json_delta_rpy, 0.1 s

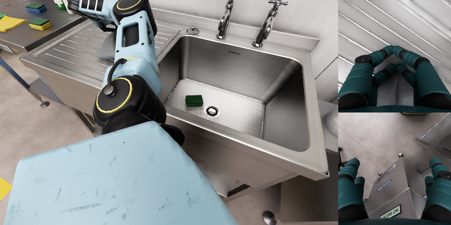R 418 -242 1033, 0 0 -100, 0 100 0, 112, tips 19 -66 131, 19 66 131, -19 66 131, -19 -66 131. L 88 905 957, 42 63 -65, 91 -30 30, 0, tips 19 3 132, 19 -7 133, -19 -5 132, -19 11 133. Camera 77 71 1298, 20 56 -80, 94 -34 0

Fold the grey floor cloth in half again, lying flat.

{"left": {"position": {"x": -0.1, "y": 0.1, "z": -1.8}, "rotation": {"roll": 0.1, "pitch": -0.3, "yaw": 0.1}}}
